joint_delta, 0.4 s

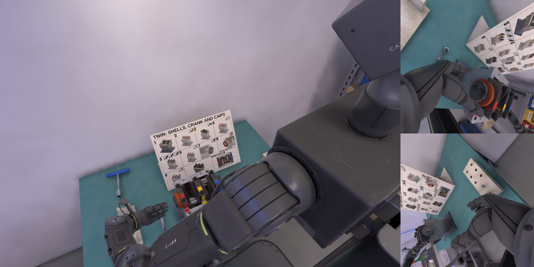R joints 19 73 -104 96 55 42 122, 234 -258 173, 27 96 1, 55 -15 -82, 81, tips 13 -9 104, 18 88 105, 3 88 105, -11 88 102, -23 86 87. L joints 11 50 -35 56 127 -69 23, 389 318 171, -15 -99 -3, -50 5 86, 81, tips 12 11 103, 18 -89 104, 3 -90 105, -11 -90 102, -23 -87 86. Torso joints 937. Base. Camera -35 369 976, 61 -33 -72, -51 -86 -4

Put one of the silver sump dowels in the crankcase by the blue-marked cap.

R500500500500500500499500t500499500i500500500m500500500r500500500l500500500 L509497502476499483490500t500501500i500501500m500500500r500500500l500499499 B500500500
